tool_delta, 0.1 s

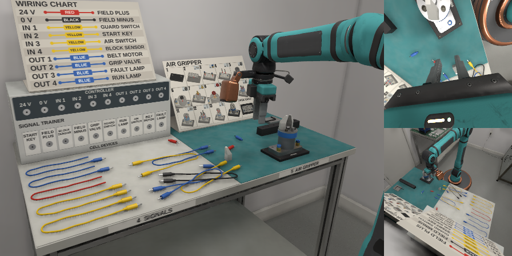R 230 346 1031, 1 100 1, 25 0 -97, 32. Base. Camera 485, 1 35 94, 100 -2 0

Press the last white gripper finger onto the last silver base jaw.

R433505530499499477500 B500500500
